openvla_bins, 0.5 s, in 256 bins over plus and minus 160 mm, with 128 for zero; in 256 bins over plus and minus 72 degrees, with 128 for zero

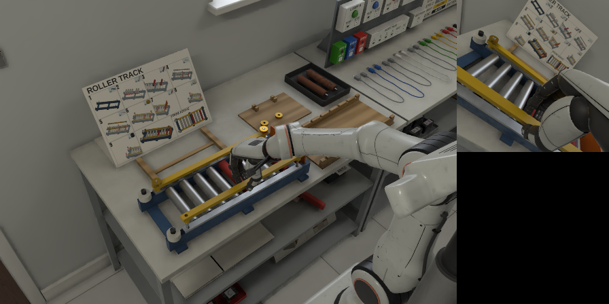R 54 92 1307, -1 72 69, -61 -55 57, 13, tips 22 50 176, 33 84 177, 8 84 177, -15 61 80, -31 59 73. Base. Camera 1106, 0 -72 -70

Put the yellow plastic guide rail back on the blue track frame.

127 134 133 128 128 128 0 128 128 128 128 128 128 128 128 128 128 128 128 128 128 128 128 128 128
